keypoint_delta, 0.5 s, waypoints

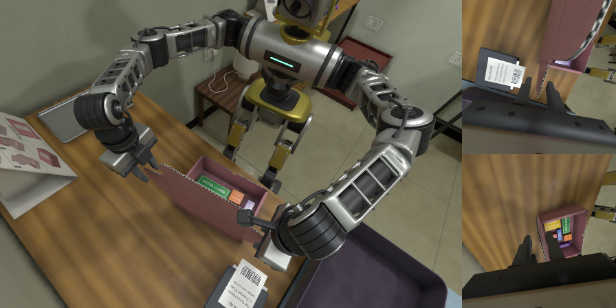R -151 514 291, 23 97 0, 49 -11 87, 30. L 126 516 138, -13 97 20, 48 -11 87, 30. Base. Camera 1500, 9 82 57, 99 -11 0

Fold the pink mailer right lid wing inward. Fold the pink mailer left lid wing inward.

R500503499 L500503500499499501499499501 B500500500
